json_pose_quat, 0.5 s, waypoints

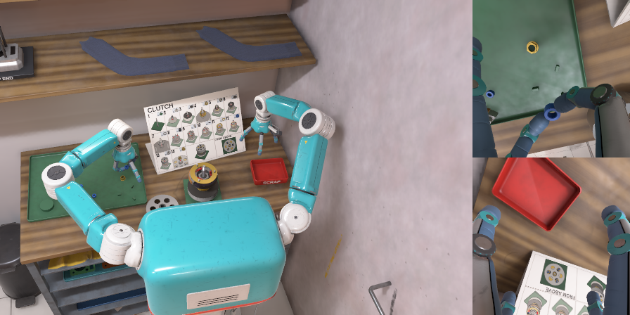R 539 -297 192, 0 1 -100, 19 98 1, 126, tips 0 -73 123, 72 0 123, 0 72 123, -72 0 123. L 514 248 130, -1 0 -100, 53 -85 0, 13, tips 0 13 111, 87 0 116, 0 -13 111, -87 0 116. Base. Camera -672 176 1555, 63 -20 -75, -21 -97 9
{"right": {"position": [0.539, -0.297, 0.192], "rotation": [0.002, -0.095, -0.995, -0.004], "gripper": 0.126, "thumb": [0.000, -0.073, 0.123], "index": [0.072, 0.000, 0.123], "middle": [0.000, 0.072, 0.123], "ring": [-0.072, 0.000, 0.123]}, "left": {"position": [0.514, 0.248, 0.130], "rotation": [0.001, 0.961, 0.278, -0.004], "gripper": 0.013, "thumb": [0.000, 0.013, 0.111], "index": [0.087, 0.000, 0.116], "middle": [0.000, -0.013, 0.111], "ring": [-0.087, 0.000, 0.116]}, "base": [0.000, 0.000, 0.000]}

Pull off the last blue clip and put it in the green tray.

{"left": {"position": [0.555, 0.348, 0.072], "rotation": [-0.002, 0.875, 0.484, 0.000], "gripper": 0.009, "thumb": [0.000, 0.012, 0.110], "index": [0.089, 0.000, 0.114], "middle": [0.000, -0.010, 0.110], "ring": [-0.092, 0.000, 0.112]}}
